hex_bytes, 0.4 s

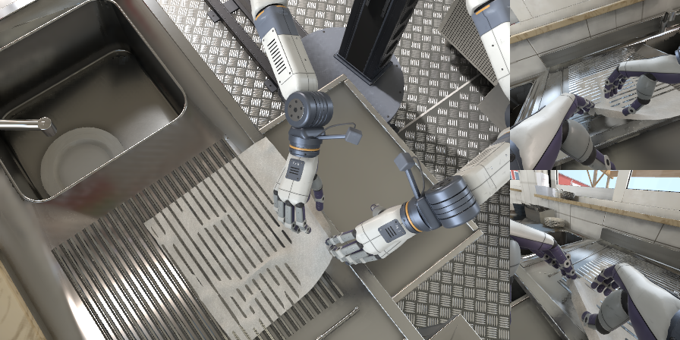R 136 1095 291, 31 85 -42, -54 -21 -81, 44, tips 15 17 124, 21 76 125, 4 76 125, -13 77 122, -27 79 109. L 218 1080 268, -24 93 28, 77 1 63, 96, tips 15 12 123, 21 -106 124, 4 -106 125, -12 -107 122, -28 -103 103. Camera 2056, 2 94 34, 100 -2 0

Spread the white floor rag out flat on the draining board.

7DC7348698008008008A6800800800800800800800800800800800800800800800800800800800800800000800800800800800800800800800800800800800800800
